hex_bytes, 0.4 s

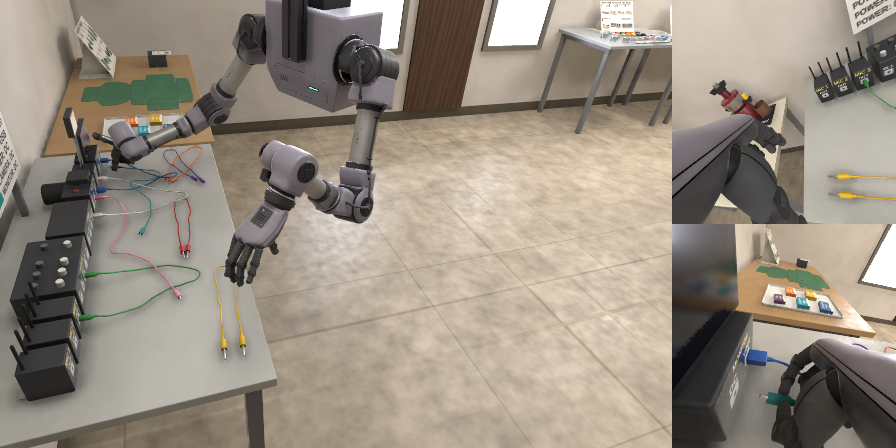R -767 869 1534, -38 92 -8, -4 7 100, 1, tips 15 34 108, 22 54 109, 5 45 62, -12 44 55, -28 40 51. L -134 635 757, 0 100 0, 67 0 74, 96, tips 15 12 123, 26 -106 124, 5 -106 125, -16 -106 122, -40 -102 103. Base. Camera 897, 4 57 82, 100 -6 0

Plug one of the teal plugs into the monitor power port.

8737EA8148137D27B8FFF800800800800800800800800800800800800800800800800800800800800800000800800800800800800800800800800800800800800800800800800
